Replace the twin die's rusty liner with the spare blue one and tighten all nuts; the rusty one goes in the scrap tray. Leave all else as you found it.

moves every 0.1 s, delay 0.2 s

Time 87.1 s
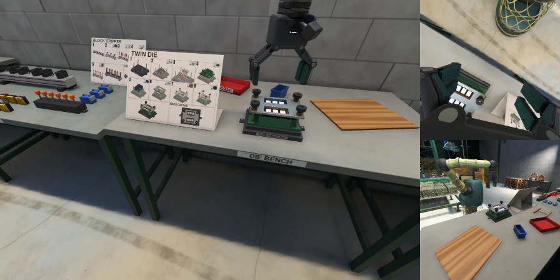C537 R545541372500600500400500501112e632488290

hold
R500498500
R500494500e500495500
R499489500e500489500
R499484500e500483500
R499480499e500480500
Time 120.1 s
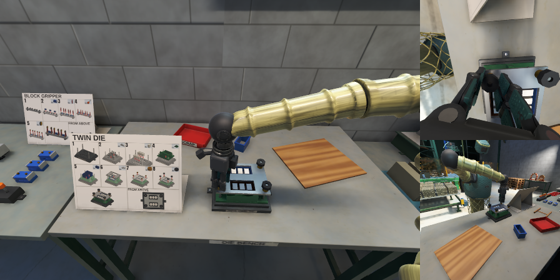C537 R510627360500600500541500591044e623535339

R499501499500505500500
R499501499500524500500e498496500
R500500500500543500500
R500499500500552500500e497489497
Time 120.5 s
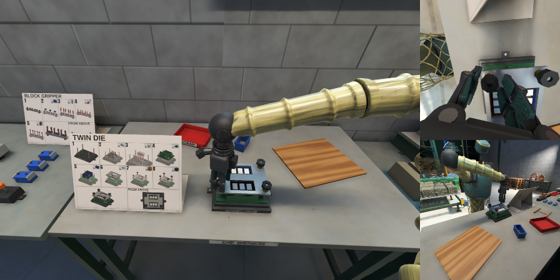C537 R510628360500600500554500584045e622535339

R500499500500553500500e496489497
R500500500500553500500e496490498
R500500500500553500500
R500499499500553500500e495488497
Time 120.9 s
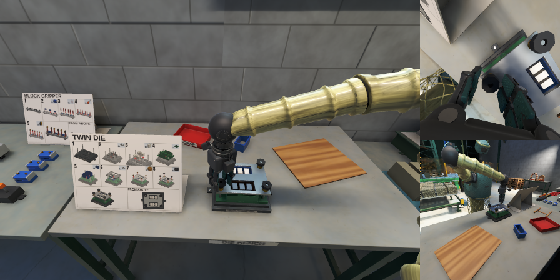C537 R510628360500600500598500521045e621530338

R500499499500553499500
R500500500500552499500e493488498
R499500500500552500500
R499500500500553500500e494487497
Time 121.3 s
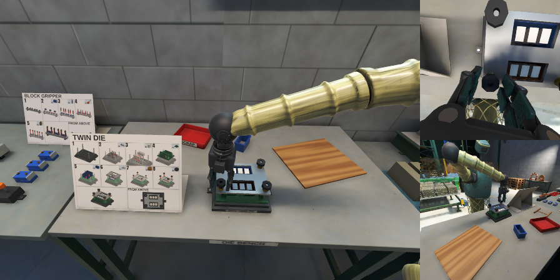C537 R510627360500600500584500446045e618524337

R500499500500553500500
R500499500500553500500e492485496
R500499500500553500500e492485496
R500500500500553500500e491485496
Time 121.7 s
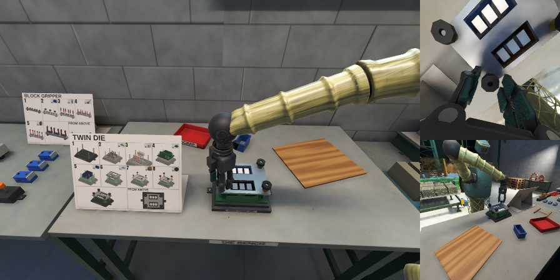C537 R510627360500600500521500402045e615518335

R500500500500553499500e489483496
R499500500500553499500
R499499500500552500500e487481494
R500499500500553500500e488482494
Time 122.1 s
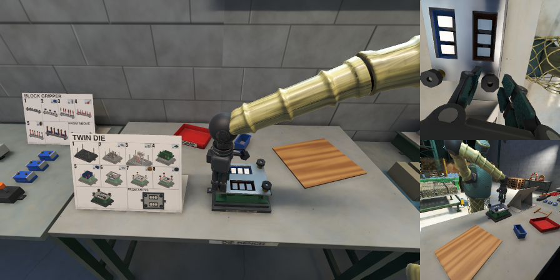C537 R510628360500600500445500417045e610510333

R500500499500554500500e485480493
R500500500500555499500e482478493
R500499499500555499500e481477491
R500499500501551500500
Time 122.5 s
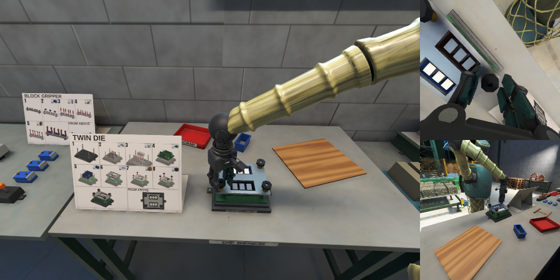C537 R510628360500600500404500472045e603502330

R500500500501538500500e485483493
R500499500500522500475
R500500500500510500500
hold
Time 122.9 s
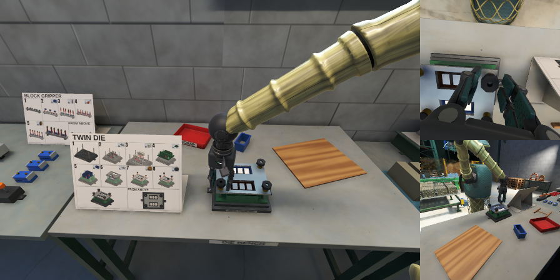C537 R510627360500600500408500538040e597494328

hold
R499500500499492500500
R499500500499472500500e513514506
R499500499500453500500e520522509
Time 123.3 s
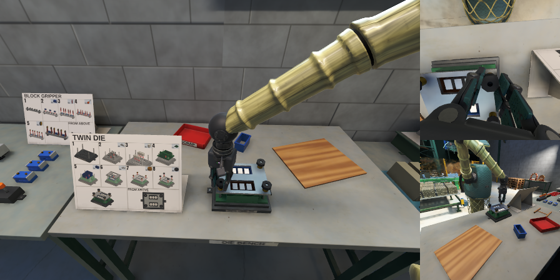C537 R510627360500600500407500537031e597494328

R499499499500445500500
R499499499499444500500e521526510
R499499499499444500500
R499499500500445500500e517522507
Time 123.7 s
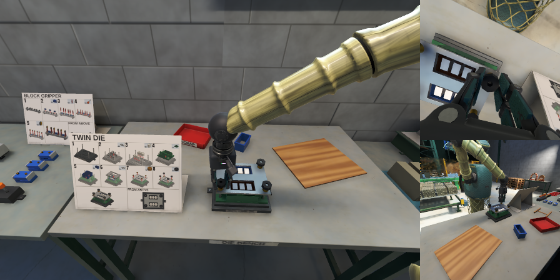C538 R510627360500600500403500474031e605504331

R499499500500446500500
R499498500499447500500e515521506
R499498500499447500500
R499498500499447501500e512518504
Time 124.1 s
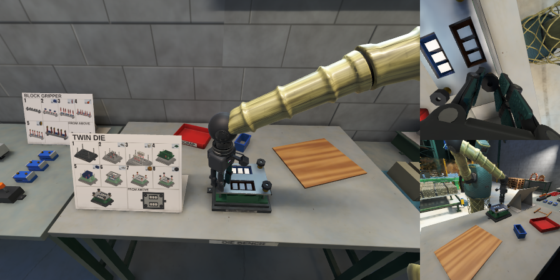C537 R510627360501600500461501408031e612512334

R499498500499447501500e512518504
R499498500499447500500e510518505
R499497500499447500500
R499497500499447500500e509516503
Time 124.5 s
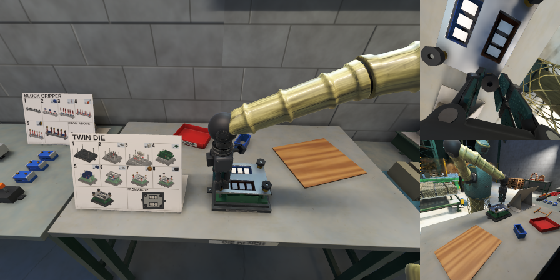C537 R510627360500600501538500408031e616520335

R499497500499447500500
R499497500499447500500e508514503
R499497500500447500500
R499496500500446500500e505514503
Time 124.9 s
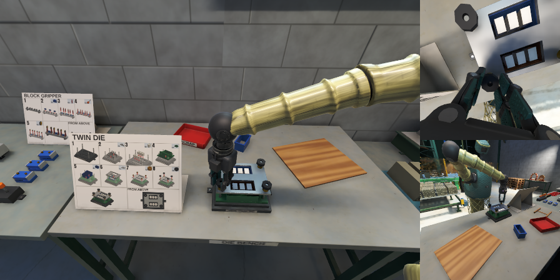C538 R510627360500600500588500453031e619526337

R499496500500446500500e505515503
R499496500500460500500
R499499500500482500500
hold
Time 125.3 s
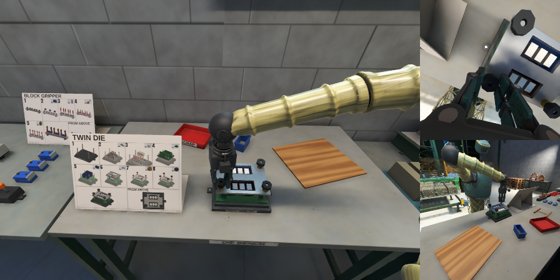C537 R510626360500600500594500533031e621531338

hold
R499493500
R499485500
R502476501500502500500
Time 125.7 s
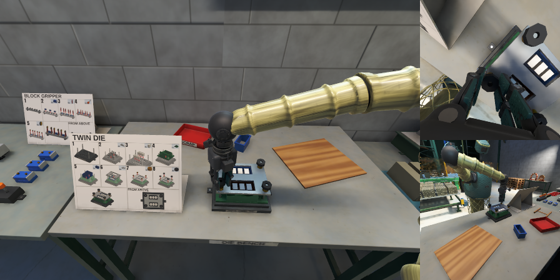C537 R510626360500600500593500537031e621530337

R506472503500504500500e509491489
R516478507500510500500
R527489512499516500500
R540497517499523500500e530503478
